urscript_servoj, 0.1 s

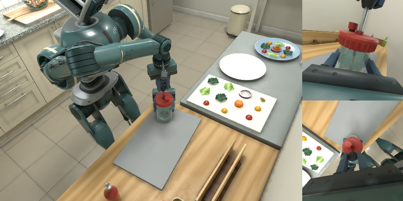R joints 123 11 -111 99 -59 73 116, 397 9 1073, 0 0 -100, -63 -78 0, 27. L joints 15 42 -54 117 -48 1 -97, 403 -1 947, 53 -85 0, -85 -53 0, 71. Torso joints 422. Base. Camera 791 -590 1715, -43 56 -71, 83 55 -7
servoj([2.1382, 0.1945, -1.9407, 1.7214, -1.0368, 1.2804, 2.0183]) # right
rq_move(193) # right
servoj([0.2552, 0.7248, -0.9483, 2.0431, -0.8382, 0.0110, -1.6897]) # left
rq_move(91) # left
set_torso([0.422])
set_base([0.000, 0.000, 0.0000])

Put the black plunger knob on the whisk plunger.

servoj([2.1369, 0.1944, -1.9419, 1.7221, -1.0382, 1.2785, 2.0188]) # right
rq_move(117) # right
servoj([0.2330, 0.7121, -0.9238, 2.0379, -0.8443, 0.0290, -1.6971]) # left
rq_move(15) # left
